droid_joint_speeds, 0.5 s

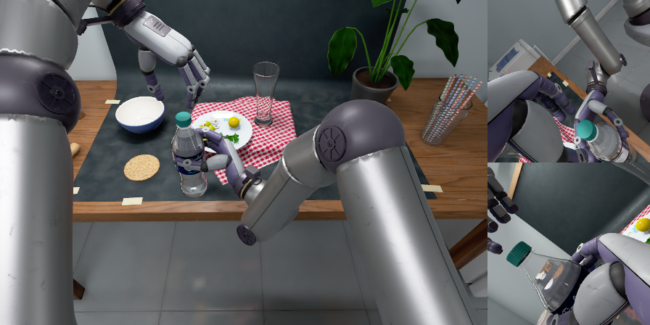R joints -27 64 116 -22 -79 78, 537 181 158, 4 100 7, 100 -4 4, 67, tips 18 13 137, 27 96 138, 5 96 138, -16 96 134. L joints -8 46 34 17 104 -87, 550 183 293, 0 0 -100, 18 98 0, 52, tips 16 -17 137, 26 -85 138, 6 -86 138, -15 -86 134. Camera 74 13 635, 67 5 -74, 7 -100 -1

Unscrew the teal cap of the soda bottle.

[0.00, 0.00, 0.00, 0.00, 0.00, 0.00, 0.00, -0.002, -0.049, -0.001, 0.003, 0.034, 0.000, 0.000, 0.039, 0.000, -0.004, 0.038, 0.000, 0.00, 0.00, 0.00, 0.00, 0.00, 0.00, 0.51, 0.000, 0.000, 0.000, 0.000, 0.000, 0.000, 0.000, 0.000, 0.000, 0.000, 0.000, 0.000]
